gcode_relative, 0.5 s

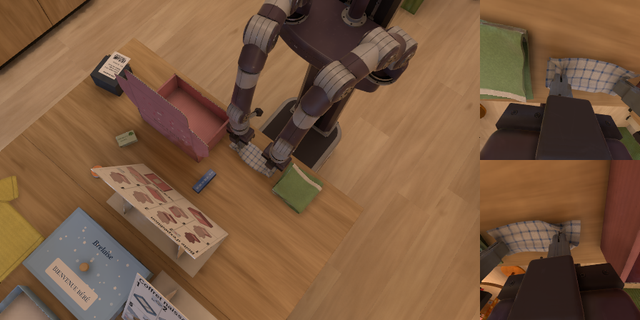R 477 -63 36, 0 11 -99, 0 -99 -11, 2. L 474 75 35, 0 -11 -99, 0 -99 11, 2. Base. Camera 968 264 1355, -31 -20 -93, -63 78 4

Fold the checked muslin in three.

T1 G91 G1 X0.6 Y0.2 Z7.4 A0.3 B-0.2 C0.0 S3.8
T2 G91 G1 X0.8 Y-0.1 Z7.8 A-0.5 B0.0 C0.0 S3.9
